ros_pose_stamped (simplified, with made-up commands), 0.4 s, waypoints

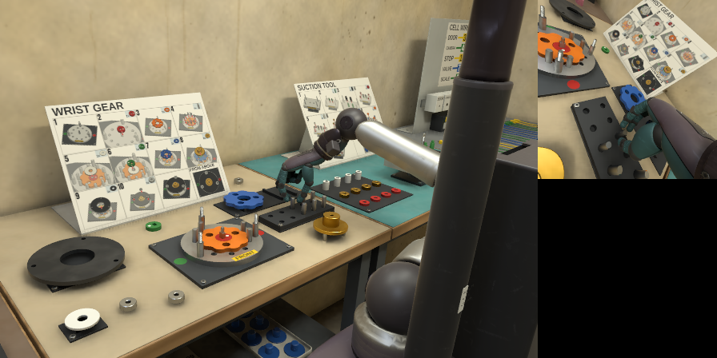R 496 -198 898, 5 3 -100, 83 55 6, 17, tips 15 31 124, 24 62 125, 6 63 125, -10 40 66, -22 39 60. Base. Camera -242 604 1338, 68 -65 -34, -68 -73 5
pose: {position: {x: 0.4962, y: -0.1982, z: 0.8982}, orientation: {x: 0.474, y: 0.880, z: 0.025, w: 0.012}}
gripper: {position: 0.0167}
thumb: {thumb_x: 0.0147, thumb_y: 0.0308, thumb_z: 0.1243}
index: {index_x: 0.0236, index_y: 0.0623, index_z: 0.1254}
middle: {middle_x: 0.0063, middle_y: 0.0627, middle_z: 0.1253}
ring: {ring_x: -0.0098, ring_y: 0.0399, ring_z: 0.0657}
little: {little_x: -0.0216, little_y: 0.0388, little_z: 0.0599}
base: {forward: 0.0000, left: 0.0000, turn_left: 0.000}

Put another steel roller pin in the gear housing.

pose: {position: {x: 0.4959, y: -0.1980, z: 0.8956}, orientation: {x: 0.474, y: 0.880, z: 0.025, w: 0.013}}
gripper: {position: 0.0150}
thumb: {thumb_x: 0.0147, thumb_y: 0.0334, thumb_z: 0.1243}
index: {index_x: 0.0236, index_y: 0.0598, index_z: 0.1254}
middle: {middle_x: 0.0063, middle_y: 0.0602, middle_z: 0.1253}
little: {little_x: -0.0214, little_y: 0.0388, little_z: 0.0600}
base: {forward: -0.0001, left: 0.0000, turn_left: 0.000}
